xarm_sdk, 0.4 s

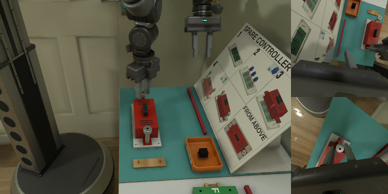R 477 -32 868, 0 0 -100, 42 91 0, 31. L 643 95 983, 16 -40 -90, -93 -38 0, 33. Base. Camera 683 -672 1354, -24 76 -60, 95 31 2
right.set_servo_cartesian([476.6, -32.1, 867.9, -179.9, 0.0, 155.0])
right.set_gripper_position(242)
left.set_servo_cartesian([642.7, 94.5, 982.6, 179.9, -25.8, -67.6])
left.set_gripper_position(256)
base.move(0.0, 0.0, 0.0)

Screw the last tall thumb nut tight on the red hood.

right.set_servo_cartesian([476.6, -31.6, 867.9, -179.8, 0.0, 154.8])
right.set_gripper_position(3)
left.set_servo_cartesian([642.7, 94.9, 982.6, 180.0, -25.9, -67.6])
